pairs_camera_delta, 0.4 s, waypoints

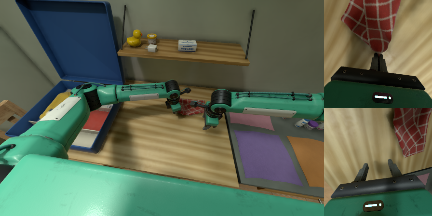R 228 75 635, 3 48 88, 15 -87 47, 60. L 82 21 747, 16 52 84, 27 79 -55, 3. Base. Head 9 52. Camera 647, 0 -62 -79

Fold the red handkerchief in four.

R: position x=+0 y=+0 z=+0 | L: position x=-51 y=+12 z=-12 rotation rx=-0.8 ry=+2.9 rz=+5.4 grip=-3 | head pan=-0.2 tilt=+0.0
